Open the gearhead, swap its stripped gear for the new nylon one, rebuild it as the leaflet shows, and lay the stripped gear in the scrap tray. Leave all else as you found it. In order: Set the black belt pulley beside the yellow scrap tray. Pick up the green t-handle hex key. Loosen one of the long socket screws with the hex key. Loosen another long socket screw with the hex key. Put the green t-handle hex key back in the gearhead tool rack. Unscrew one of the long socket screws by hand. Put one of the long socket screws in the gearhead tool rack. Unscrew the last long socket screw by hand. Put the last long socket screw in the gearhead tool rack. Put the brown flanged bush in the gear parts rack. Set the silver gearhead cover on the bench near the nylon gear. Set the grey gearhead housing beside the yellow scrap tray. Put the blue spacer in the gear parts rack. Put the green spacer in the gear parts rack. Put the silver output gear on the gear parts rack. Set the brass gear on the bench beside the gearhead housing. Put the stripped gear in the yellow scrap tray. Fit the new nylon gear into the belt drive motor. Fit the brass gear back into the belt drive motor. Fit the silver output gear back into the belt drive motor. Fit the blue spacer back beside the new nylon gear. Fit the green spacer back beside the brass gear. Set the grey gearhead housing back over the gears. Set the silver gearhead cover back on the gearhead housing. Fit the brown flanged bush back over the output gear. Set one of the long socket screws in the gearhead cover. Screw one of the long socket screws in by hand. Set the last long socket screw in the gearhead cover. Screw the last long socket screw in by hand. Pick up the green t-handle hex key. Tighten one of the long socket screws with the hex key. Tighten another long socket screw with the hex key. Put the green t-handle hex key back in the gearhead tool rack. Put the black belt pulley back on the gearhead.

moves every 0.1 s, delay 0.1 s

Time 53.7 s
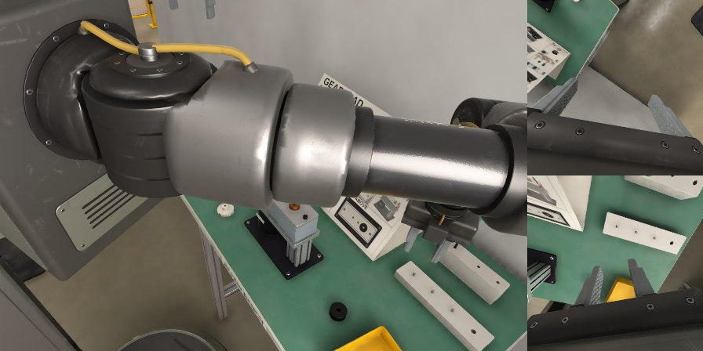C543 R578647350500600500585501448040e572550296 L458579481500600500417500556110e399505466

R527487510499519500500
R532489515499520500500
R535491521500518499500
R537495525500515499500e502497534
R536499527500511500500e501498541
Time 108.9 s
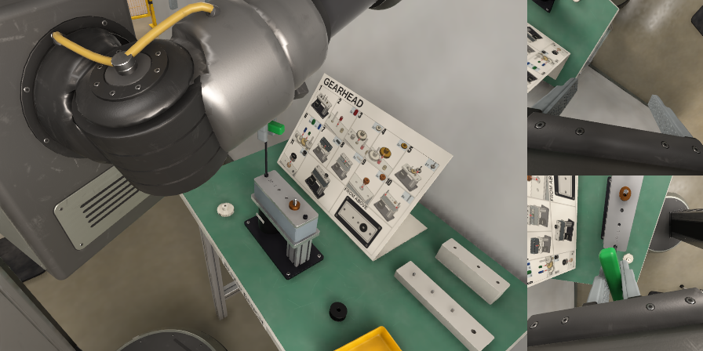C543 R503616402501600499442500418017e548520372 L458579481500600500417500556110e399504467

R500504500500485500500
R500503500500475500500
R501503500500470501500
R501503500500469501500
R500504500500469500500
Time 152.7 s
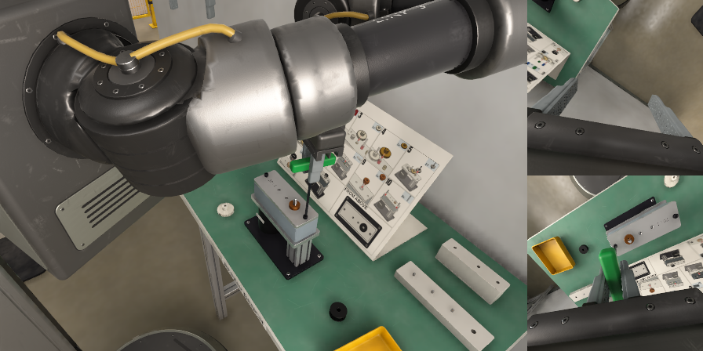C543 R523615370499600499476500597017e569527336 L458579481500600500417500556110e399504466

R500499499501549500500e497488500
R499500499501549500500e499496500
R500499500500549500500e499497500
R500500500500550500500e499498501
R500500500500550500500e499497501
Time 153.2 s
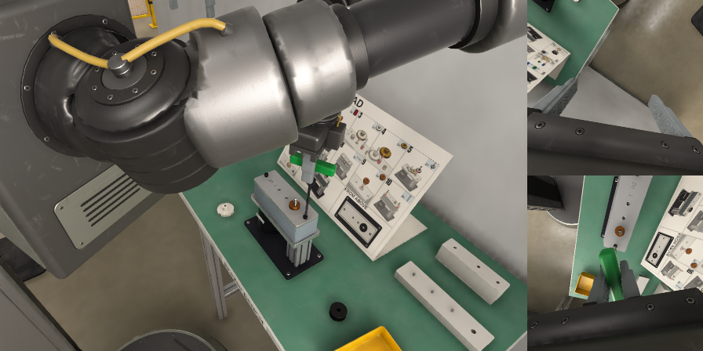C543 R523615370499600501555500583017e567520337 L458579481500600500417500556110e399504467

R500500500500550500500e499497501
R500500500500549500500e499497501
R500499500500549500500e498497502
R500499500500549500500e498497502
R500500500500549500500e499501502
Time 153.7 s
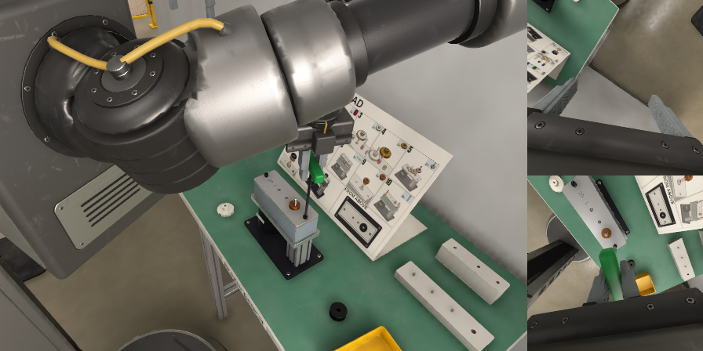C543 R523615370500600501599500513017e567519337 L458579481500600500417500556110e399504467

R500500500500549500500e500502502
R500500500500549500500e499500502
R500499500500550500500
R500500499500549500500
R500499499500550500500
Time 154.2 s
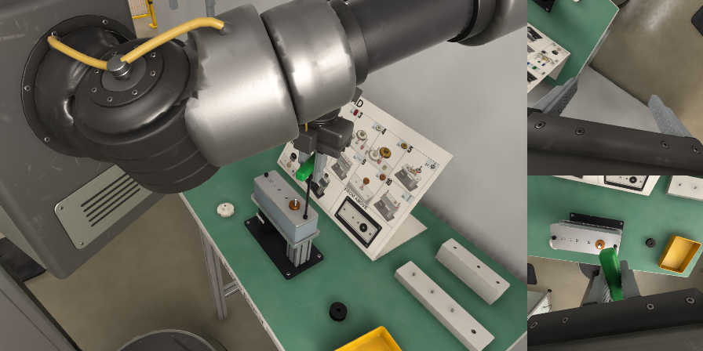C543 R523615370501600501575500434017e566519338 L458579481500600500417500556110e399504467

R500500499500550500500e497496504
R500500499500550500500e496494504
R500500501499549500500
R499500501499549500500
R499499500500549500500
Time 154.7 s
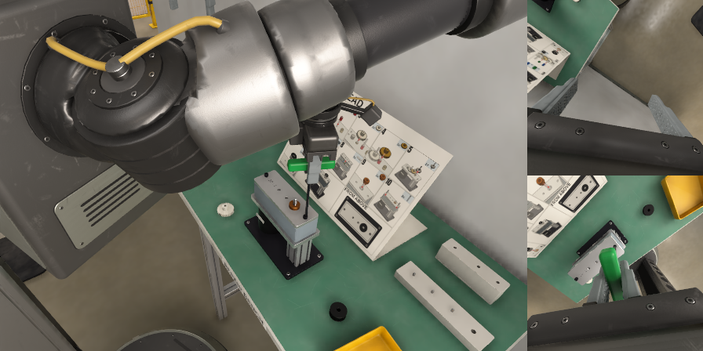C543 R523615370501600500499500400017e566517339 L458579481500600500417500556110e399504467

R500500500500549500500
R500500500500550500500e498496500
R500500499500549500500e497494501
R500499500500550500500
R499499500500545500500
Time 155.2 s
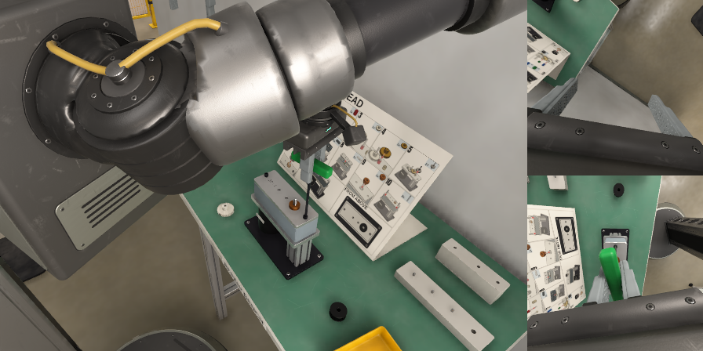C543 R523615370501600499424500435017e565515340 L458579481500600500417500556110e399505466

R499500500500529500500
hold
R500500500500502500500
hold
hold
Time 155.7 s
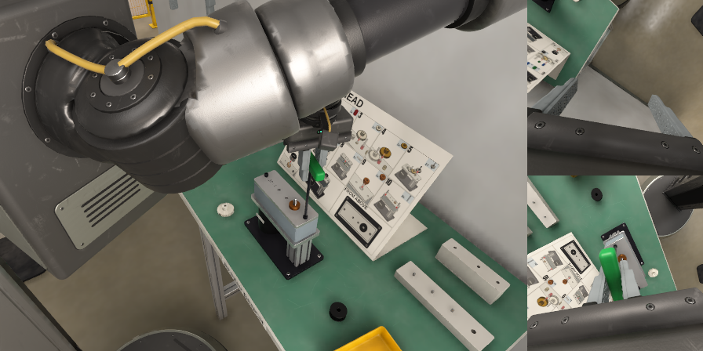C543 R523615370500600499404500472017e565515340 L458579481500600500417500556110e399504467

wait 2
R500501500
R500502500
R500502500
R499502500
hold
R500502500
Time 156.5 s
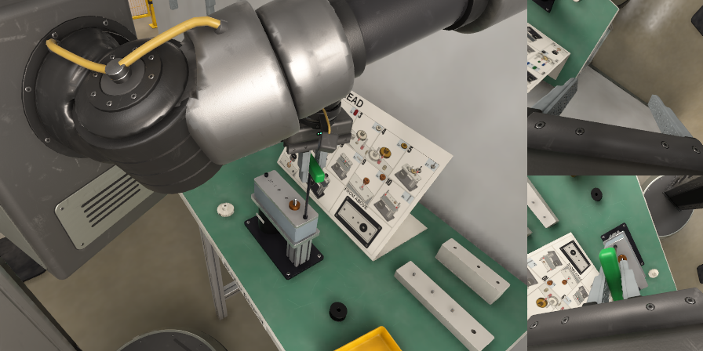C543 R523616370500600499404500472017e565516340 L458579481500600500417500556110e399504467

R500502500
hold
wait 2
R501500500
hold
hold
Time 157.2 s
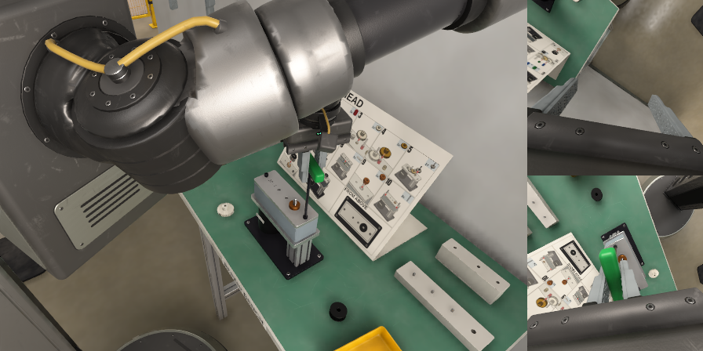C543 R523616370500600499404500472017e565516340 L458579481500600500417500556110e399504467

R500500500
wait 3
R500501500
hold
hold
R500502500500498500500
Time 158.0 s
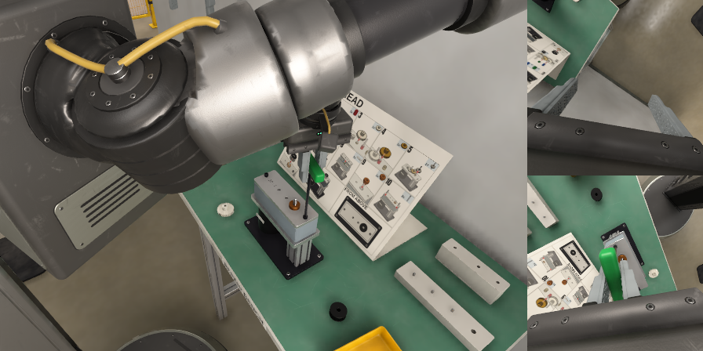C543 R523616370500600499404500472017e565516340 L458579481500600500417500556110e399504467

R500501500500494500500
R500501500500492500500
R500502500500491500500
R500502500500491500500
R500501500500491500500
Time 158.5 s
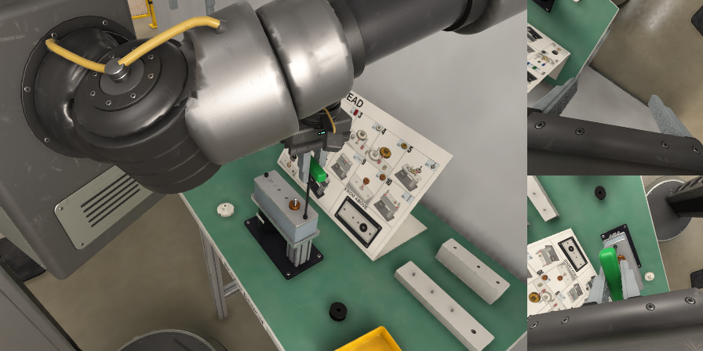C543 R523616370500600499408500462017e565516340 L458579481500600500417500556110e399504467

R500501500500491500500
R500501500500491500500
R500502500500491500500
R500502500500491500500
R500501500500491500500
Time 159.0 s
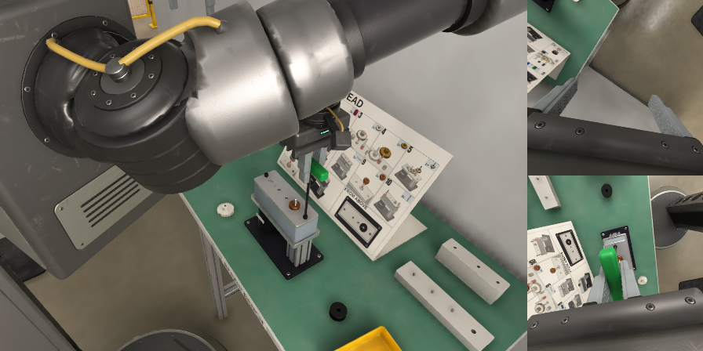C543 R523616370501600498414500448017e565517340 L458579481500600500417500556110e399504467

R500501500500491500500
R500502500500491500500
R500502500500491500500
R500501500500491500500
R500501500500491500500
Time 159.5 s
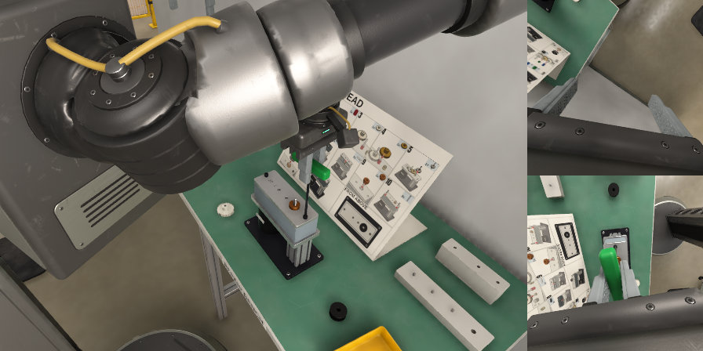C543 R523616370501600498423500436017e565517341 L458579481500600500417500556110e399504467

R500502500500491500500
R500502500500491500500
R500501500500491500500
R500501500500491500500
R501502500500491501500
